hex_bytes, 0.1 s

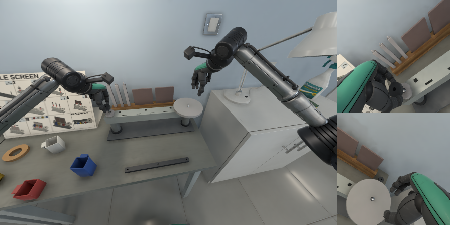R 134 251 438, 0 100 0, -12 0 99, 42, tips 15 18 124, 24 76 125, 6 76 125, -10 40 66, -21 39 60. L -271 320 392, 0 100 0, 11 0 -99, 17, tips 15 -24 124, 15 -68 125, 6 -45 63, -10 -42 56, -22 -42 51. Base. Head -8 30. Camera 493, 2 66 75, 100 -3 0

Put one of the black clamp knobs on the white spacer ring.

8008008008008008008EE80080080080080080080080080080080080080080080081B7FC80B800800800FBD800800800800800800800800800800800800800800800800800800800800
